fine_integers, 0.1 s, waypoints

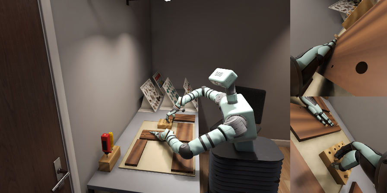R 513 -260 55, 0 0 -100, 97 26 0, 17, tips 13 25 104, 20 54 105, 6 54 106. L 603 -57 -26, 27 -27 -93, -66 65 -38, 27, tips 47 -88 62, 23 -123 78, 4 -132 82. Base. Camera 349 1390 821, 21 -93 -31, -98 -21 -4
51318,-25959,5545,19079,24946,6,1668,1288,2483,10422,1996,5385,10529,589,5438,10551,60271,-5682,-2584,-11339,27212,-5337,2750,4730,-8756,6171,2267,-12322,7814,384,-13211,8170,0,0,0

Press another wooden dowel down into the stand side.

51449,-26004,5540,19085,24955,10,1686,1295,2462,10425,1991,5290,10544,587,5483,10550,60237,-5651,-3980,-11410,27259,-5075,1234,4728,-8653,6279,2264,-11823,8317,449,-12906,8572,-2,2,-5
